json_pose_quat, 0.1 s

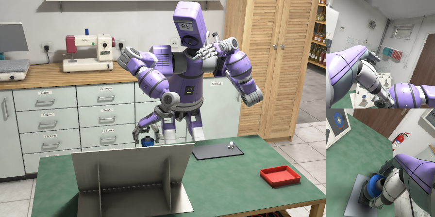R 509 -330 923, 0 0 -100, -17 -99 0, 74, tips 15 2 124, 23 91 126, 6 91 125, -10 40 66. L 424 -88 1287, 9 -91 -41, -89 10 -44, 96, tips 15 12 123, 21 -106 124, 4 -106 125, -13 -107 122. Base. Camera 1862 -552 1650, -90 20 -38, 20 98 2
{"right": {"position": [0.509, -0.330, 0.923], "rotation": [0.002, -0.996, 0.085, -0.001], "gripper": 0.074, "thumb": [0.015, 0.002, 0.124], "index": [0.023, 0.091, 0.126], "middle": [0.006, 0.091, 0.125], "ring": [-0.010, 0.040, 0.066]}, "left": {"position": [0.424, -0.088, 1.287], "rotation": [0.254, 0.465, -0.698, 0.482], "gripper": 0.096, "thumb": [0.015, 0.012, 0.123], "index": [0.021, -0.106, 0.124], "middle": [0.004, -0.106, 0.125], "ring": [-0.013, -0.107, 0.122]}, "base": [0.000, 0.000, 0.000]}

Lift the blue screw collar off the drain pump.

{"right": {"position": [0.508, -0.329, 0.923], "rotation": [-0.001, -0.951, 0.310, -0.002], "index": [0.023, 0.091, 0.125]}}
